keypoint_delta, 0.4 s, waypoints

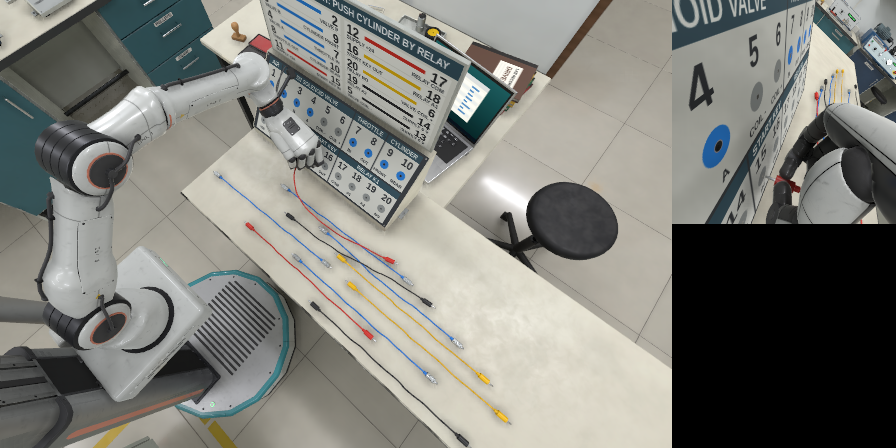R -132 819 522, -4 100 -5, 74 0 -67, 0, tips 25 53 154, 26 79 156, 9 65 88, -14 61 79, -32 59 72. Base. Camera 892, -4 93 36, 100 5 0

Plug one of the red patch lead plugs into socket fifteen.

R501500502t501510495i502490495m500500500r500501499l501500500 B500500500
